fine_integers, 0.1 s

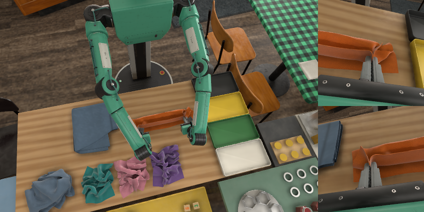R 628 -155 53, -79 0 -62, 0 100 -1, 3. L 628 144 51, -79 0 -61, 0 100 0, 3. Base. Camera 1034 -170 1293, -39 13 -91, 25 97 3
62781,-15480,5314,-61,-22352,42,262,62805,14376,5072,15,-22295,2,259,0,0,0

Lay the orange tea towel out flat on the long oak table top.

62659,-15493,5348,-62,-22353,42,428,62575,14408,5226,10,-22293,11,418,4,4,-1
